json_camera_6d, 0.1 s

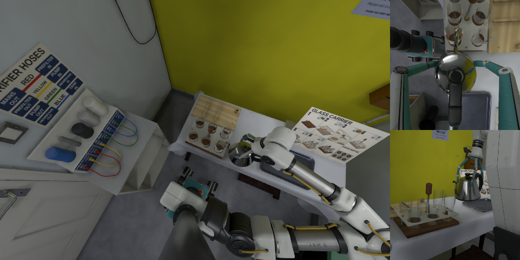R 276 119 782, -14 29 95, 81 -51 28, 146, tips 0 -56 199, 49 30 200, -108 63 182. Base. Camera 994, -1 -36 -93
{"arm": {"position": [0.276, 0.119, 0.782], "rotation": [-0.565, -0.808, 0.164, 0.813, -0.513, 0.276], "gripper": 0.146, "thumb": [0.000, -0.056, 0.199], "index": [0.049, 0.030, 0.200], "middle": [-0.108, 0.063, 0.182]}, "base": [0.000, 0.000, 0.000]}

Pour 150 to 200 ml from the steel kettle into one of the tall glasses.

{"arm": {"position": [0.275, 0.118, 0.778], "rotation": [-0.565, -0.808, 0.165, 0.813, -0.513, 0.274], "gripper": 0.132, "thumb": [-0.001, -0.013, 0.192], "index": [-0.006, -0.002, 0.184], "middle": [-0.055, 0.032, 0.201]}, "base": [0.000, 0.000, 0.000]}
